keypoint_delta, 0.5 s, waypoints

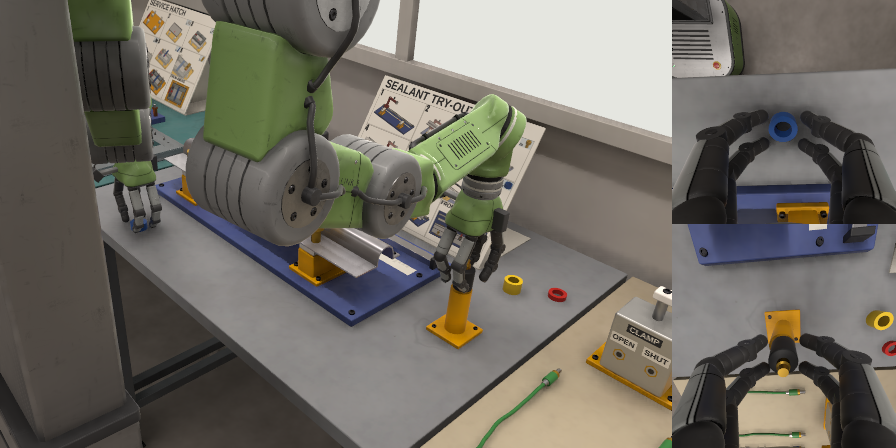R 239 575 876, -1 100 -1, 76 1 65, 35, tips 18 -25 147, 18 25 147, -18 25 147, -18 -25 147. L -381 672 1183, 0 100 -1, -64 1 77, 35, tips 18 25 146, 18 -26 147, -18 -25 147, -18 25 146. Base. Camera 693, 2 49 87, 100 -5 0

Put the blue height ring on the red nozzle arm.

R499502499501500500501499500t500500500i500500500m500500500r500500500 L500501499502501497496501504t500498500i500502500m500502500r500498500 B500500500
